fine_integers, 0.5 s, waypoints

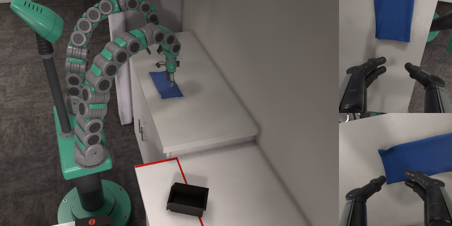R 567 -35 201, 3 3 -100, 18 98 3, 40, tips 0 -29 146, 12 28 146, -12 28 146. L 552 236 244, 3 -1 -100, -100 2 -3, 40, tips 0 29 146, 12 -28 146, -12 -28 147. Camera 32 -1450 1298, 26 70 -66, 94 -33 2
56655,-3484,20051,2895,31025,463,4008,0,-2912,14551,1152,2813,14622,-1151,2800,14646,55208,23645,24430,-21912,22304,-395,3972,0,2880,14567,1152,-2812,14645,-1152,-2792,14659

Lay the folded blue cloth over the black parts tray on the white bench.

57170,-3333,20426,351,31393,-5,3977,0,-2942,14549,1152,2823,14613,-1151,2859,14643,55724,24352,25398,-22034,22402,19,3972,0,2945,14571,1152,-2841,14638,-1151,-2807,14666
